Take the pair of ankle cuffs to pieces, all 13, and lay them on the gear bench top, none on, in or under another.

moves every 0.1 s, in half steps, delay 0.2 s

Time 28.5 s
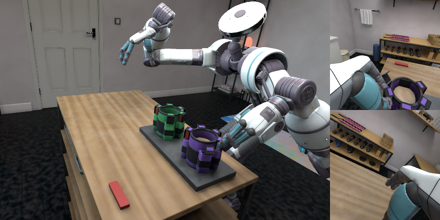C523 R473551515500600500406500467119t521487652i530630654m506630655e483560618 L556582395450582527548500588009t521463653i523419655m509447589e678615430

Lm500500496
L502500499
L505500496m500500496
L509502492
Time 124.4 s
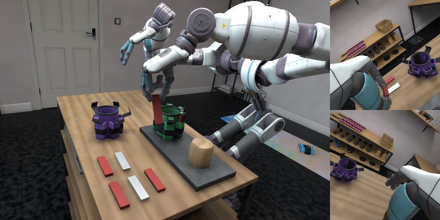C523 R473551515500600500406500467119t521487652i530630654m506630655e483560618 L498560415503600506592495539008t521461653i523421654m509444578e637508409

L474584472481488495500t504478493
L473584473481490495500
L475582476483492496500
L480576482487494497500e457512501
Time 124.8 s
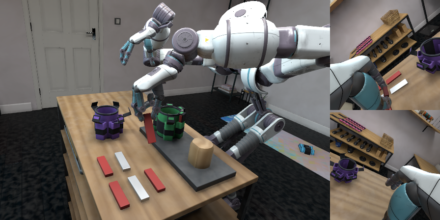C523 R473551514500600500406500467119t521487652i530630654m506630655e483560618 L493575409506600493588498548008t521461653i523421654m509444578e628505411

L488566489492496499500
L493556495
L495544504
L496540511
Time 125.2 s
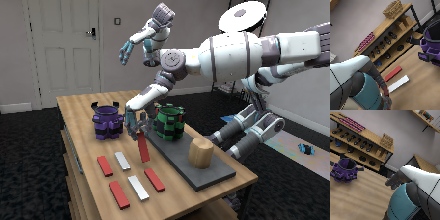C523 R472551514500600500406500467119t521487652i530630654m506630655e483560618 L489591405509599486586500551008t522461653i523421654m509444578e618507411

L493532516
L489530522
L488528523
L487532521
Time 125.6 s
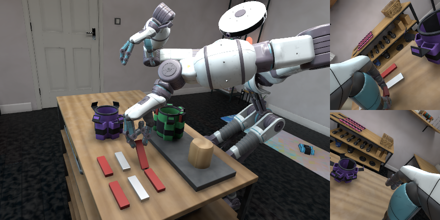C523 R473551515500600500406500467119t521487652i530630654m506630655e483560618 L487599408508599485586500551008t522461653i523421654m509444578e614508412

L487532519
L489532515
L492532512
L495530509500500500500
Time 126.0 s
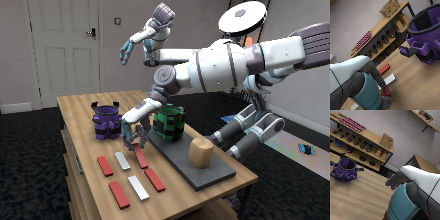C523 R473551515500600500406500467119t521487652i530630654m506630655e483560618 L484605412509598485586500551008t522460653i523421654m509444578e608509413

L496522508
L498516504
L500508503
hold
